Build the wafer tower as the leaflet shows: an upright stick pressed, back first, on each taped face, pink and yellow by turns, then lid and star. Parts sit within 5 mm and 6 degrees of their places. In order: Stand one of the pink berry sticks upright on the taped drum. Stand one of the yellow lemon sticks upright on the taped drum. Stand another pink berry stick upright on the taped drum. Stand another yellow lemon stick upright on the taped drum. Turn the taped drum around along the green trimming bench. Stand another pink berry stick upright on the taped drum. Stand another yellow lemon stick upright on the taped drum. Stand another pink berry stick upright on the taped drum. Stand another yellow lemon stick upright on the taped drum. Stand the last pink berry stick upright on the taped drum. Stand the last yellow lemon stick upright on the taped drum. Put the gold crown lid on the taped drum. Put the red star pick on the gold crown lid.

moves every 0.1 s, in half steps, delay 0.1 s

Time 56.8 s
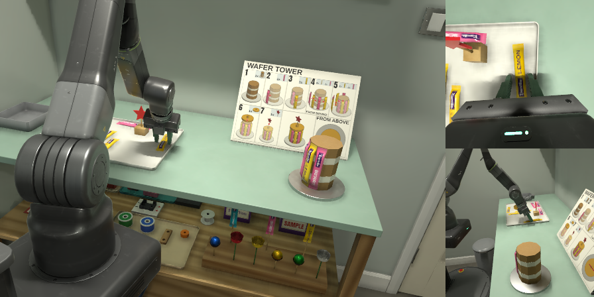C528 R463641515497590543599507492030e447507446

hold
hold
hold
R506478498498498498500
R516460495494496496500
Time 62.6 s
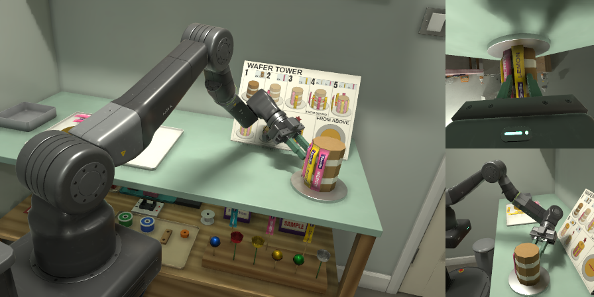C528 R578624477561543433574500567031e497546458

hold
hold
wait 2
R496498500
hold
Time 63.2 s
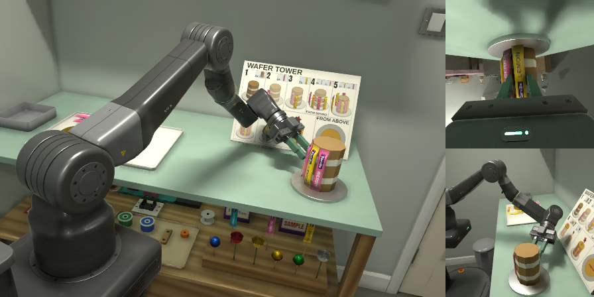C528 R578624477561543433574500567031e496546458

hold
R498498498
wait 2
R498494500504504506500
R498492502509506512488
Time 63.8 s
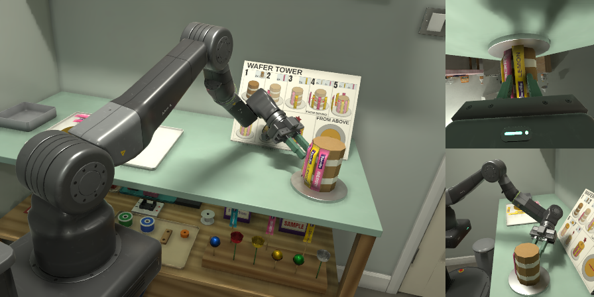C528 R578624477560545433575500567031e496546458

R500492500508504510500
hold
hold
hold
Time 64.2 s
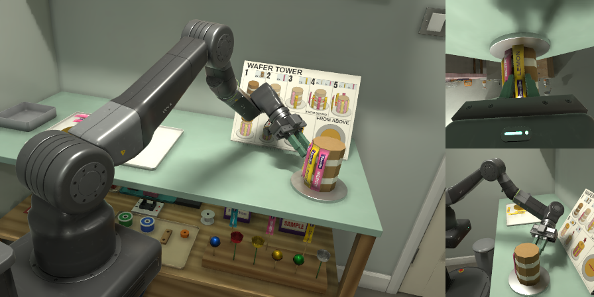C528 R578623478556550434576501565024e497545457

hold
R496496502
R492492504500500498500
R488492505494498492500
R488494503489498488500
hold
